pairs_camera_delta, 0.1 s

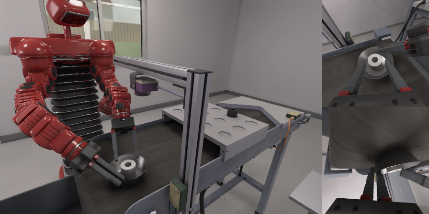R -126 217 490, 79 61 9, 35 -56 75, 6. L -116 166 556, 22 85 -48, -96 9 -28, 57. Camera 1235, 2 -93 -35

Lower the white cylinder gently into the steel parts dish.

R: position x=+0 y=+1 z=+0 rotation rx=-0.1 ry=+0.1 rz=-0.1 grip=+1 | L: position x=-11 y=-19 z=+12 rotation rx=+0.4 ry=-0.2 rz=+0.0
